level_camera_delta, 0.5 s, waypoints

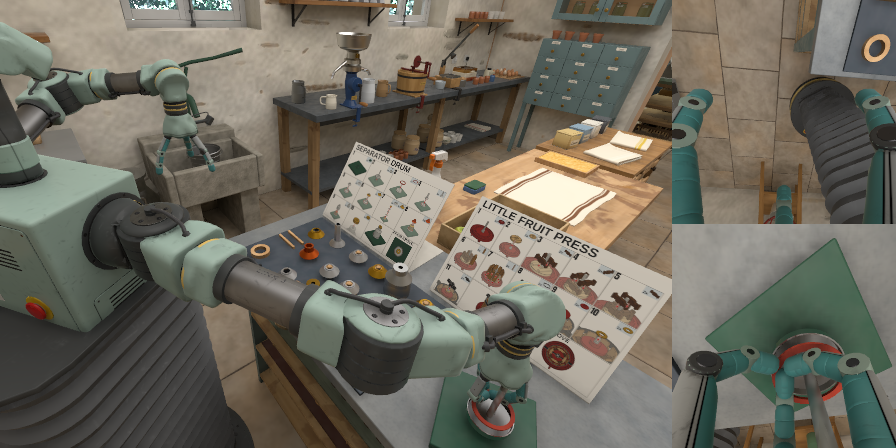R 317 626 365, 0 100 0, -2 0 -100, 4, tips 0 -14 133, 7 5 133, -6 4 133. L -431 424 950, 0 100 0, 96 0 -28, 142, tips 0 82 147, 71 -41 147, -71 -41 147. Base. Camera 1550, 2 55 83, 100 -4 0

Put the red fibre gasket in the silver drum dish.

R500506500500500500496t500501499i499500498m500499498 L500500500500500500500 B500500500
